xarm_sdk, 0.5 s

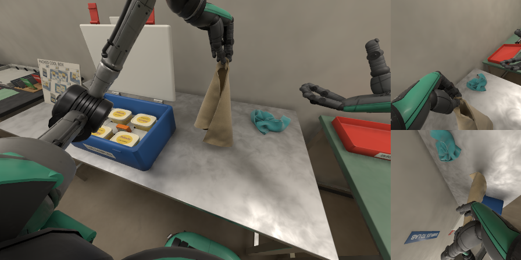R 525 -167 1208, 58 68 45, 19 43 -88, 96, tips 15 -12 123, 21 106 124, 4 106 125, -13 107 122, -28 104 102. L 531 89 1215, 9 -31 -95, -92 34 -20, 0, tips 9 -39 124, 20 -52 126, 2 -53 127, -13 -47 122, -27 -49 110. Base. Head 20 40. Camera 119 29 1334, 66 26 -70, 34 -94 -3
right.set_servo_cartesian([525.2, -167.4, 1208.3, -62.8, 6.8, -37.2])
right.set_gripper_position(850)
right.move_thumb(15.0, -12.0, 123.1)
right.move_index(21.1, 105.7, 124.2)
right.move_middle(4.0, 106.2, 125.3)
right.move_ring(-12.5, 106.7, 121.6)
right.move_little(-28.1, 104.4, 102.2)
left.set_servo_cartesian([530.9, 88.9, 1215.2, -168.2, -14.5, -113.3])
left.set_gripper_position(0)
left.move_thumb(9.3, -39.2, 123.8)
left.move_index(20.1, -52.0, 126.0)
left.move_middle(2.3, -53.5, 126.6)
left.move_ring(-12.7, -47.3, 121.7)
left.move_little(-27.2, -49.5, 109.5)
base.move(0.0, 0.0, 0.0)
head.move(20.1, 39.9)

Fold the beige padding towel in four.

right.set_servo_cartesian([503.7, -168.9, 1172.7, -62.2, 36.0, -44.6])
right.move_thumb(14.9, -11.9, 123.1)
right.move_index(21.1, 105.6, 124.2)
right.move_middle(3.9, 106.2, 125.3)
right.move_ring(-12.6, 106.7, 121.6)
left.set_servo_cartesian([530.9, 89.1, 1214.9, -168.2, -14.5, -113.3])
left.move_thumb(18.4, -67.6, 110.9)
left.move_index(19.5, -33.5, 117.9)
left.move_middle(4.4, -42.4, 120.9)
left.move_ring(-12.6, -47.4, 121.6)
left.move_little(-27.1, -49.4, 109.5)
base.move(0.0, -0.2, 0.0)
